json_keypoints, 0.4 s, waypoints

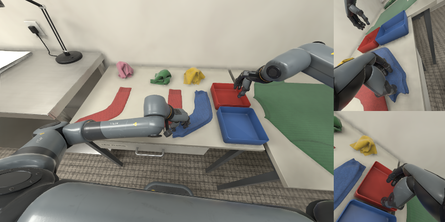R 580 -301 937, 1 0 -100, 100 -9 1, 44, tips 17 17 123, 26 77 125, 6 77 125, -15 77 121. L 406 -23 830, 0 0 -100, -55 83 0, 37, tips 17 -21 124, 26 -73 125, 6 -74 125, -15 -74 121. Base. Head 6 52. Camera 125 8 1314, 61 6 -79, 10 -99 0
{"right": {"points": [579.3, -301.3, 1057.1, 548.2, -298.3, 936.9, 611.8, -303.8, 937.3], "thumb": [17.0, 16.6, 123.4], "index": [26.3, 76.8, 124.6], "middle": [5.6, 77.1, 124.6], "ring": [-15.3, 77.3, 121.1]}, "left": {"points": [405.7, -23.6, 950.1, 390.4, 0.3, 830.1, 421.5, -47.0, 830.1], "thumb": [16.5, -20.6, 123.7], "index": [25.9, -73.4, 124.7], "middle": [5.6, -73.9, 124.6], "ring": [-15.0, -73.7, 121.0]}, "base": [0.0, 0.0, 0.000], "head": [0.104, 0.908]}

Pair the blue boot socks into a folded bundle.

{"right": {"points": [539.6, -349.3, 1056.9, 509.8, -343.8, 936.8, 570.5, -354.2, 937.0], "thumb": [17.0, 17.7, 123.4], "index": [26.3, 76.1, 125.0], "middle": [5.6, 76.1, 124.6], "ring": [-15.4, 76.8, 121.1]}, "left": {"points": [405.9, -24.1, 946.5, 390.6, -0.4, 826.5, 421.7, -47.5, 826.5], "thumb": [16.7, -20.4, 123.7], "index": [26.1, -72.8, 124.7], "middle": [5.6, -74.3, 124.6], "ring": [-15.2, -73.6, 121.0]}, "base": [-0.2, 0.0, 0.000], "head": [0.102, 0.907]}
